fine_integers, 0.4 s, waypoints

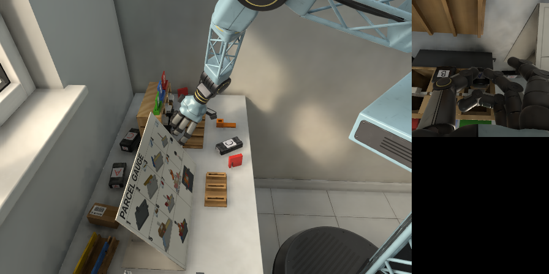R 758 340 111, 39 41 -82, -72 69 0, 8, tips 0 -16 175, 30 66 178, 0 16 178, -30 -25 119. Base. Camera 17 814 840, 57 -48 -67, -65 -76 0
75773,34046,11106,-10048,23655,3157,848,0,-1556,17530,3034,6624,17785,0,1622,17796,-3034,-2534,11857,0,0,0

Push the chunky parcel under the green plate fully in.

76528,34075,11232,-10093,23570,3196,1380,0,-2111,17749,3034,6704,17777,0,1648,17808,-3034,-2545,11888,7,2,2
